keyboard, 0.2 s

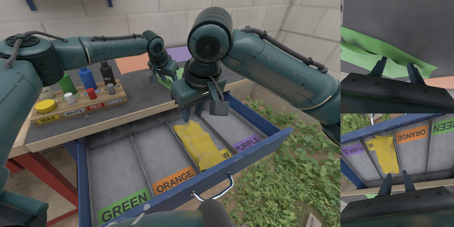R 58 260 291, -1 97 23, -89 9 -44, 29. L -2 316 587, 28 86 43, -84 0 54, 55. Base. Head 14 41. Camera 1174, 0 66 75, 100 0 0

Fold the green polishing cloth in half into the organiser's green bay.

L> r4 k1
